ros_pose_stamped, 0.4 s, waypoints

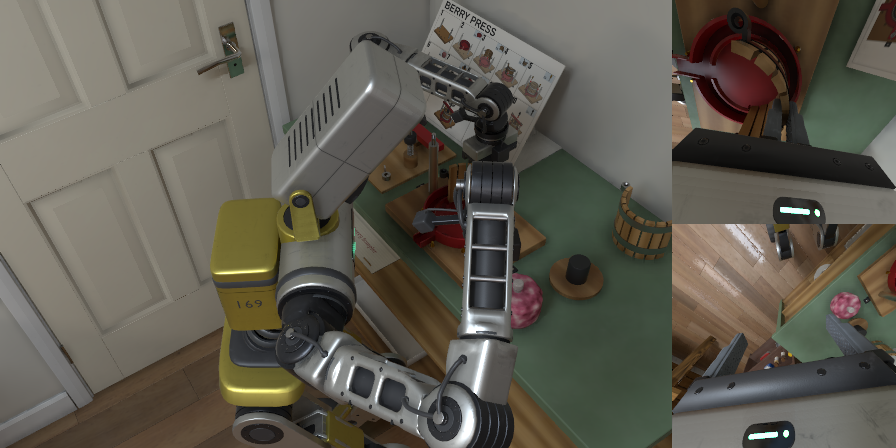R 301 -160 371, 0 0 -100, 0 100 0, 110. L 397 345 121, 0 1 -100, 85 52 1, 8. Base. Camera 166 -804 1198, -7 69 -72, 100 1 -9
right_pose: {position: {x: 0.3013, y: -0.1602, z: 0.3711}, orientation: {x: 0.000, y: -1.000, z: 0.000, w: 0.000}}
right_gripper: {position: 0.1100}
left_pose: {position: {x: 0.3974, y: 0.3447, z: 0.1213}, orientation: {x: -0.489, y: -0.872, z: -0.007, w: 0.001}}
left_gripper: {position: 0.0079}
base: {forward: 0.0000, left: 0.0000, turn_left: 0.000}

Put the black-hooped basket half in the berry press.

right_pose: {position: {x: 0.3012, y: -0.1604, z: 0.3711}, orientation: {x: 0.000, y: -1.000, z: 0.000, w: 0.000}}
left_pose: {position: {x: 0.3977, y: 0.3448, z: 0.1181}, orientation: {x: -0.489, y: -0.872, z: -0.007, w: 0.001}}
left_gripper: {position: 0.0279}
base: {forward: -0.0002, left: 0.0001, turn_left: 0.000}
